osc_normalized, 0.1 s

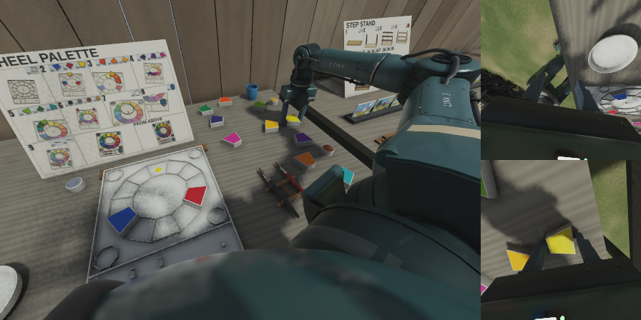R 419 -566 20, 0 0 -100, -45 -89 0, 57. L 286 326 156, -32 -20 -93, 73 -68 -10, 58. Base. Head -39 46. Camera 92 -51 387, 54 -44 -72, -63 -78 0

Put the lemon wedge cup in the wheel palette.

[0.000, 0.000, 0.000, 0.000, 0.000, 0.000, 0.02, 0.000, 0.000, 0.000, 0.000, 0.000, 0.000, -0.06, 0.000, 0.000, 0.000, 0.000, 0.000]
